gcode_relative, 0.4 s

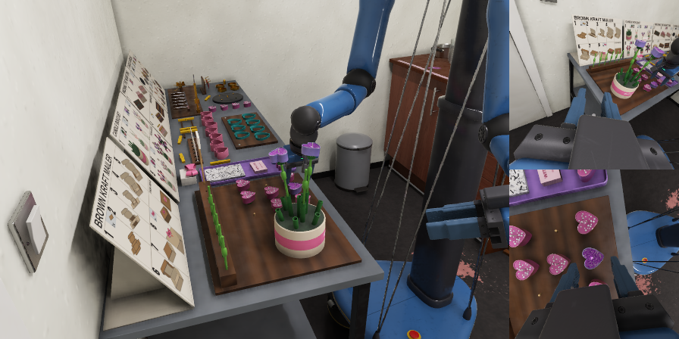R 444 -69 80, -5 -34 -94, -99 13 1, 57. L 451 450 256, 70 -63 -34, -67 -74 0, 30. Base. Camera 899 829 660, -30 -83 -48, -93 37 -6

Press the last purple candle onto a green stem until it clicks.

T1 G91 G1 X-0.1 Y-1.2 Z-2.1
